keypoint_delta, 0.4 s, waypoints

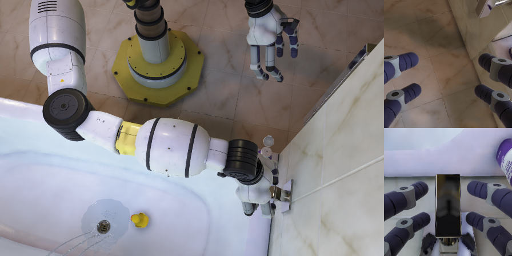R 252 1047 189, 38 92 -8, 21 0 98, 62, tips 29 -44 234, 29 44 234, -29 44 234, -29 -45 234. L 325 938 647, 45 85 -28, -53 0 -85, 96, tips 29 61 235, 29 -60 235, -29 -60 235, -29 61 235. Camera 1647, 0 92 38, 100 0 0

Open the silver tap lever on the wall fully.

R470469506513493493515492502t500500500i500500500m500500500r500500501 L500500500498499496502499504i500500500m500500500r500499500
